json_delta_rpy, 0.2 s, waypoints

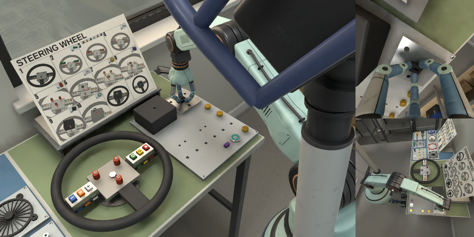R 583 -232 24, 0 0 -100, -9 -100 0, 19, tips 0 -16 145, 16 9 146, -16 9 146. Base. Camera -84 494 823, 51 -53 -68, -75 -66 -5

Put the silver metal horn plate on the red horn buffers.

{"arm": {"position": {"x": 0.0, "y": 0.0, "z": 6.0}, "grip": 0.03, "thumb": {"thumb_x": 0.0, "thumb_y": 6.5, "thumb_z": -2.7}, "index": {"index_x": -13.8, "index_y": -4.5, "index_z": -6.1}, "middle": {"middle_x": 14.0, "middle_y": -4.0, "middle_z": -7.0}}, "base": {"forward": 0.0, "left": -0.1, "turn_left": 0.0}}
